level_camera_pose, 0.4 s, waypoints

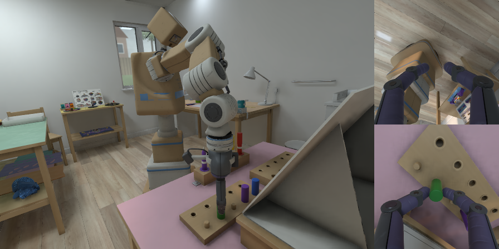R 64 308 393, 0 100 0, 15 0 99, 17, tips 0 -18 146, 0 16 146. L 250 167 1376, 0 100 0, 91 0 -41, 23, tips 0 20 146, 0 -20 147. Base. Camera 364, -2 25 97, 100 6 0
R516577348500600500515500599017t500500500i500500500 L563542594500600500591500459023t500500500i500500500 B500500500

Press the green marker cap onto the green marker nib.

R516562349500600500515500599001t500515494i500479491 L562542594500600500591500459023t500501500i500499500
